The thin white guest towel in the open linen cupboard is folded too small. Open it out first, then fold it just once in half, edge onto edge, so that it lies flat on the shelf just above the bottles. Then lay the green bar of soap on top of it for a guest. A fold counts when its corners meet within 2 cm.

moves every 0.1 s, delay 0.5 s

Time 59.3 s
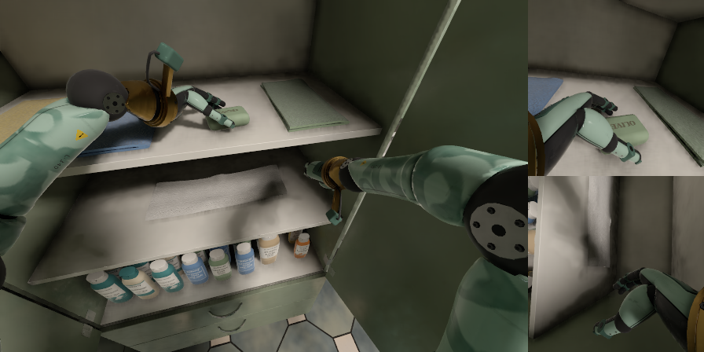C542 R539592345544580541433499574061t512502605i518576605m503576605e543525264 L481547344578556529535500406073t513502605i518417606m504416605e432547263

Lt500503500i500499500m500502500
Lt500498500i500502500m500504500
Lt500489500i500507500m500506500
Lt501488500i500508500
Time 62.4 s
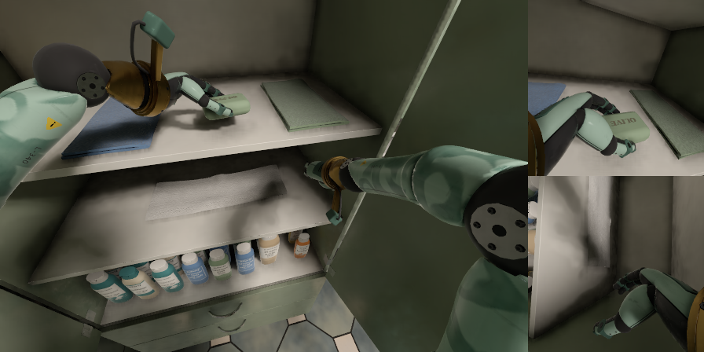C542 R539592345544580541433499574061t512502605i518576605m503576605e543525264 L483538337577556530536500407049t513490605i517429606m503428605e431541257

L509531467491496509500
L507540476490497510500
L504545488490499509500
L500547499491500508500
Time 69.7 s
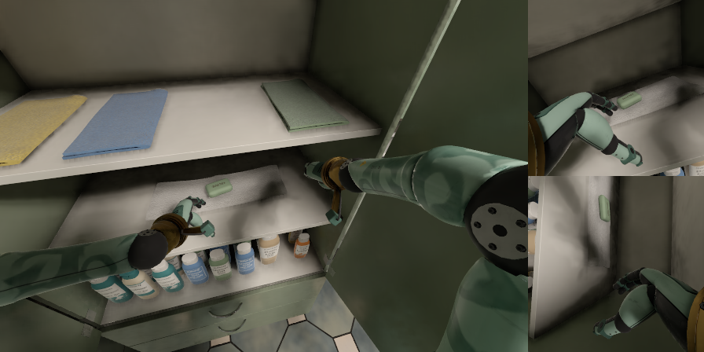C542 R539592345544580541433499574061t512502605i518576605m503576605e543526265 L464605326536586536544518412075t513505605i518417606m503417605e417554257

done
